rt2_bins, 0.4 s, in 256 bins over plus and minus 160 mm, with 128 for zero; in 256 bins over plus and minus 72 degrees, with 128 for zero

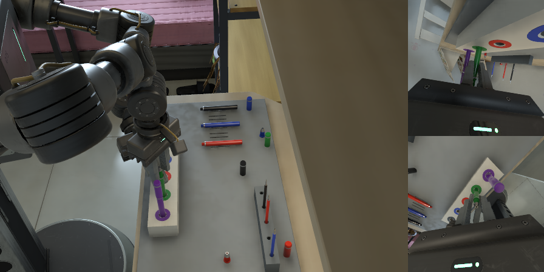R 408 -304 1036, 0 0 -100, -76 -65 0, 24. L 405 -294 994, 20 -85 -49, 97 23 0, 12. Base. Camera 382 -942 1742, 14 70 -70, 97 -24 -4

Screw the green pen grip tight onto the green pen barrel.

0 128 128 128 128 128 218 199 128 128 128 128 128 128 255 128 128 128
